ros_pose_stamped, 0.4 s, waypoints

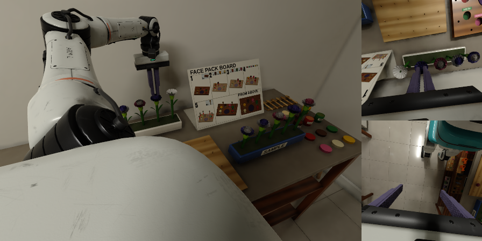R 331 -170 372, 0 0 -100, 0 100 0, 128. L 240 750 214, 0 0 -100, -100 1 0, 10. Base. Head 69 39. Camera 101 79 602, 28 73 -63, 93 -36 0
right_pose: {position: {x: 0.3311, y: -0.1704, z: 0.3723}, orientation: {x: 0.000, y: 1.000, z: 0.001, w: 0.000}}
right_gripper: {position: 0.1280}
left_pose: {position: {x: 0.2402, y: 0.7502, z: 0.2143}, orientation: {x: -0.703, y: 0.712, z: 0.000, w: 0.002}}
left_gripper: {position: 0.0102}
base: {forward: 0.0000, left: 0.0000, turn_left: 0.000}
head: {pan: 1.201, tilt: 0.680}

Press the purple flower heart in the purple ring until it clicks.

right_pose: {position: {x: 0.3314, y: -0.1700, z: 0.3734}, orientation: {x: 0.000, y: 1.000, z: 0.001, w: 0.000}}
left_pose: {position: {x: 0.2481, y: 0.7150, z: 0.2343}, orientation: {x: -0.701, y: 0.713, z: 0.001, w: 0.001}}
base: {forward: -0.0007, left: 0.0000, turn_left: 0.000}
